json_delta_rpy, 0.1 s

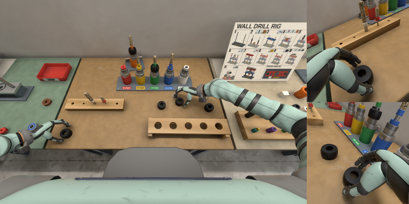R 432 -143 824, -27 38 -88, 82 57 0, 55, tips 13 5 105, 20 73 105, 5 73 106. L 259 418 824, -4 -47 -88, -100 9 0, 55, tips 13 -5 105, 20 -73 105, 6 -73 105. Base. Head 0 56. Camera 103 1 1396, 49 0 -87, 0 -100 0

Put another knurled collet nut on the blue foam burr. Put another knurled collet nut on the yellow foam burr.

{"right": {"position": {"x": 0.0, "y": -0.1, "z": -1.7}, "grip": 0.57, "index": {"index_x": 0.4, "index_y": -1.0, "index_z": 0.0}, "middle": {"middle_x": 0.0, "middle_y": -1.1, "middle_z": 0.4}}, "left": {"position": {"x": -0.2, "y": -0.1, "z": -1.4}, "grip": 0.58, "index": {"index_x": 0.0, "index_y": 1.2, "index_z": 0.0}, "middle": {"middle_x": 0.0, "middle_y": 1.4, "middle_z": 0.0}}}
